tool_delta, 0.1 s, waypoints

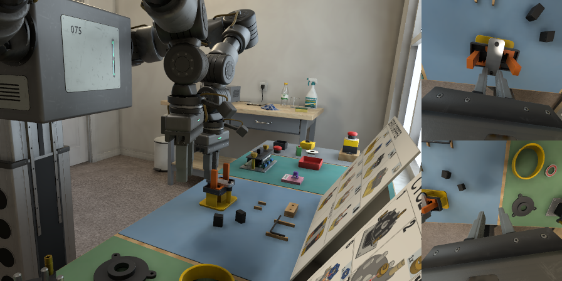R -44 201 577, 0 100 0, -19 0 -98, 30. L 11 283 809, 0 100 0, -55 0 -84, 18. Base. Camera 361, 1 23 97, 100 -4 0

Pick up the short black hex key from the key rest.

R500500500500500500500 L502498465500500499500 B501500499
